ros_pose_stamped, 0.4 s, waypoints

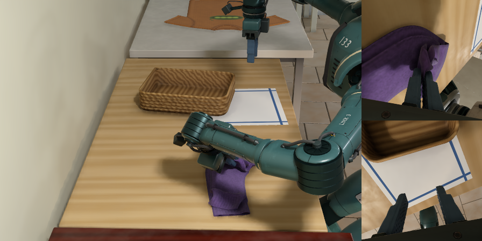R 382 -175 161, 0 0 -100, 0 -100 0, 46. L 362 237 36, -24 -67 -71, -24 -66 71, 5. Base. Camera 138 1476 758, 25 -86 -44, -96 -27 -2
right_pose: {position: {x: 0.3824, y: -0.1754, z: 0.1610}, orientation: {x: -1.000, y: 0.000, z: 0.002, w: 0.000}}
right_gripper: {position: 0.0461}
left_pose: {position: {x: 0.3617, y: 0.2371, z: 0.0358}, orientation: {x: 0.909, y: -0.162, z: -0.066, w: 0.378}}
left_gripper: {position: 0.0049}
base: {forward: 0.0000, left: 0.0000, turn_left: 0.000}

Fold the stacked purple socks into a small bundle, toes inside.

right_pose: {position: {x: 0.3823, y: -0.1752, z: 0.1609}, orientation: {x: -1.000, y: 0.000, z: 0.002, w: 0.000}}
left_pose: {position: {x: 0.3619, y: 0.2389, z: 0.0354}, orientation: {x: 0.909, y: -0.162, z: -0.066, w: 0.379}}
left_gripper: {position: 0.0199}
base: {forward: 0.0002, left: 0.0000, turn_left: 0.000}
